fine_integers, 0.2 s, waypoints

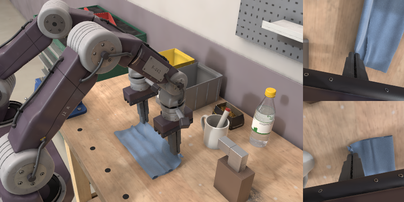R 488 -168 932, 10 0 -99, -99 -2 -10, 2. L 489 22 932, 10 0 -100, -100 2 -10, 2. Camera 43 -729 1582, 45 71 -55, 85 -53 0
48839,-16793,93164,-21881,21487,-1112,176,48877,2212,93192,-21539,21886,-1008,201

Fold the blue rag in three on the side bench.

47650,-16754,93681,-21699,21492,-1331,0,47741,2332,93720,-21449,21792,-1219,264
